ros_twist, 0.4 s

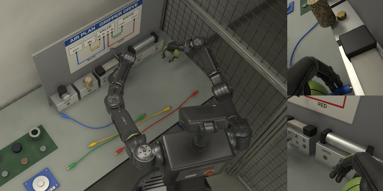R 658 -79 137, -21 41 -89, 79 60 9, 30, tips 15 25 124, 24 70 125, 6 70 125, -10 40 66, -21 39 59. L 613 235 60, 24 -9 -97, 54 -81 21, 7, tips 14 -37 124, 24 -58 125, 6 -59 126, -10 -43 57, -22 -42 52. Base. Camera -437 437 1856, 45 -17 -88, -23 -97 6

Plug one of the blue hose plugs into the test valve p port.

right_twist: {linear: {x: 0.000, y: -0.002, z: -0.001}, angular: {x: 0.00, y: 0.00, z: 0.00}}
right_gripper: {position: 0.030}
right_thumb: {thumb_x: 0.000, thumb_y: 0.000, thumb_z: 0.000}
right_index: {index_x: 0.000, index_y: 0.000, index_z: 0.000}
right_middle: {middle_x: 0.000, middle_y: 0.000, middle_z: 0.000}
right_ring: {ring_x: 0.000, ring_y: 0.000, ring_z: 0.000}
right_little: {little_x: 0.000, little_y: 0.000, little_z: 0.000}
left_twist: {linear: {x: 0.022, y: 0.012, z: -0.001}, angular: {x: 0.00, y: 0.00, z: 0.00}}
left_gripper: {position: 0.000}
left_thumb: {thumb_x: 0.000, thumb_y: 0.000, thumb_z: 0.000}
left_index: {index_x: 0.000, index_y: 0.000, index_z: 0.000}
left_middle: {middle_x: 0.000, middle_y: 0.000, middle_z: 0.000}
left_ring: {ring_x: 0.000, ring_y: 0.000, ring_z: 0.000}
left_little: {little_x: 0.000, little_y: 0.000, little_z: 0.000}
cmd_vel: {linear: {x: 0.000, y: 0.000}, angular: {z: 0.000}}
